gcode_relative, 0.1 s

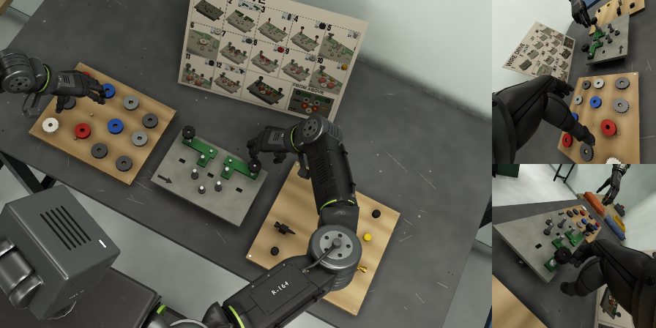R 564 -145 93, -1 0 -100, -18 98 0, 37, tips 13 14 104, 19 63 105, 5 64 105, -8 34 55, -18 33 49. L 451 281 143, 0 0 -100, -71 71 0, 81, tips 13 10 103, 18 -89 104, 3 -90 105, -11 -90 102, -24 -88 86. Base. Camera 34 -251 1396, 35 10 -93, 46 -89 8

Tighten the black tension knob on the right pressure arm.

T1 G91 G1 X-8.7 Y4.0 Z-0.1 A0.0 B0.0 C0.0 S37.3
T2 G91 G1 X-0.3 Y0.1 Z0.1
